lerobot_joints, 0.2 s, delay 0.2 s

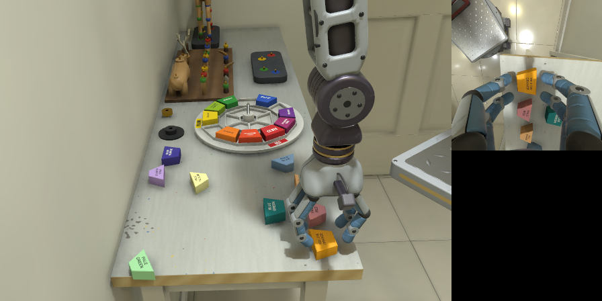R joints -58 45 144 0 -9 -3, 382 264 43, 0 0 -100, 48 88 0, 47, tips 18 -32 146, 18 32 146, -18 31 146, -18 -31 146. Torso joints 520. Base. Camera 14 685 550, 71 -45 -54, -56 -83 -5
{"j1.pos": -58.1, "j2.pos": 45.0, "j3.pos": 143.9, "j4.pos": -0.3, "j5.pos": -9.0, "j6.pos": -2.7, "grip.pos": 38, "thumb_x.pos": 18.4, "thumb_y.pos": -31.7, "thumb_z.pos": 146.4, "index_x.pos": 18.4, "index_y.pos": 31.7, "index_z.pos": 146.5, "middle_x.pos": -18.4, "middle_y.pos": 31.5, "middle_z.pos": 146.1, "ring_x.pos": -18.4, "ring_y.pos": -31.4, "ring_z.pos": 146.1, "t1.pos": 519.9, "forward.pos": 0.0, "left.pos": 0.0, "turn_left.pos": 0.0}

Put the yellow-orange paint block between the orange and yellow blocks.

{"j1.pos": -58.0, "j2.pos": 45.6, "j3.pos": 143.7, "j4.pos": -0.3, "j5.pos": -9.5, "j6.pos": -2.8, "grip.pos": 38, "thumb_x.pos": 18.4, "thumb_y.pos": -31.3, "thumb_z.pos": 146.4, "index_x.pos": 18.4, "index_y.pos": 31.5, "index_z.pos": 146.4, "middle_x.pos": -18.4, "middle_y.pos": 31.7, "middle_z.pos": 146.1, "ring_x.pos": -18.4, "ring_y.pos": -31.4, "ring_z.pos": 146.1, "t1.pos": 519.8, "forward.pos": 0.0, "left.pos": 0.0, "turn_left.pos": 0.0}
